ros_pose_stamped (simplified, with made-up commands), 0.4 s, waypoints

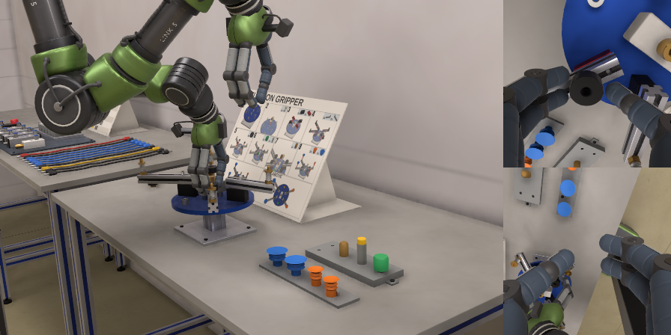R 424 -348 346, 0 1 -100, -82 -57 0, 23, tips 0 -20 145, 12 20 147, -12 20 146. L 402 -112 134, 0 -1 -100, 74 67 -1, 33, tips 0 26 145, 12 -24 147, -12 -24 147. Base. Camera 76 -1347 490, 31 92 -25, 94 -33 -5
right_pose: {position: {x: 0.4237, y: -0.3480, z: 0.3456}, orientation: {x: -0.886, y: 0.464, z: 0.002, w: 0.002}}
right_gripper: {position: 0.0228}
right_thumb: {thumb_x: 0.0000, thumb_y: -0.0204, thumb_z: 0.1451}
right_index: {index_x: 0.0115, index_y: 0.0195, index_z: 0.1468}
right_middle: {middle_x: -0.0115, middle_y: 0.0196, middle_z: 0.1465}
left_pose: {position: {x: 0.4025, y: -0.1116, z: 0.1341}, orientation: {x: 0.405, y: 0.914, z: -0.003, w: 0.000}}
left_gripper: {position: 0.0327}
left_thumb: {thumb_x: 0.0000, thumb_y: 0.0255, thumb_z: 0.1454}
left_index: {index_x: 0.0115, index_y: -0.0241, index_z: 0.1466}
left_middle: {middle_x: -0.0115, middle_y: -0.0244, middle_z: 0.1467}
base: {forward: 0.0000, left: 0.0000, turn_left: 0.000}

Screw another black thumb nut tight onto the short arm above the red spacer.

right_pose: {position: {x: 0.4235, y: -0.3479, z: 0.3457}, orientation: {x: -0.886, y: 0.464, z: 0.001, w: 0.002}}
right_gripper: {position: 0.0231}
right_thumb: {thumb_x: 0.0000, thumb_y: -0.0206, thumb_z: 0.1452}
right_index: {index_x: 0.0115, index_y: 0.0200, index_z: 0.1467}
right_middle: {middle_x: -0.0115, middle_y: 0.0193, middle_z: 0.1469}
left_pose: {position: {x: 0.4031, y: -0.1115, z: 0.1350}, orientation: {x: 0.187, y: 0.982, z: 0.001, w: -0.003}}
left_gripper: {position: 0.0187}
left_thumb: {thumb_x: 0.0000, thumb_y: 0.0207, thumb_z: 0.1455}
left_index: {index_x: 0.0115, index_y: -0.0160, index_z: 0.1466}
left_middle: {middle_x: -0.0115, middle_y: -0.0163, middle_z: 0.1467}
base: {forward: 0.0001, left: -0.0001, turn_left: 0.000}
